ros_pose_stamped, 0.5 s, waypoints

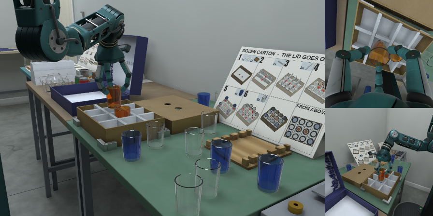R 383 153 139, 10 2 -99, -36 -93 -5, 48, tips 0 -32 152, 28 16 152, -28 16 151. Base. Camera -220 -672 363, 69 67 -28, 70 -71 0
pose: {position: {x: 0.3829, y: 0.1532, z: 0.1394}, orientation: {x: -0.981, y: 0.185, z: -0.048, w: 0.018}}
gripper: {position: 0.0475}
thumb: {thumb_x: 0.0000, thumb_y: -0.0316, thumb_z: 0.1518}
index: {index_x: 0.0279, index_y: 0.0161, index_z: 0.1519}
middle: {middle_x: -0.0280, middle_y: 0.0162, middle_z: 0.1514}
base: {forward: 0.0000, left: 0.0000, turn_left: 0.000}

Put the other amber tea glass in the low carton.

pose: {position: {x: 0.3818, y: 0.1520, z: 0.1259}, orientation: {x: -0.981, y: 0.185, z: -0.048, w: 0.018}}
gripper: {position: 0.0330}
thumb: {thumb_x: 0.0000, thumb_y: -0.0250, thumb_z: 0.1498}
index: {index_x: 0.0190, index_y: 0.0112, index_z: 0.1490}
middle: {middle_x: -0.0191, middle_y: 0.0082, middle_z: 0.1486}
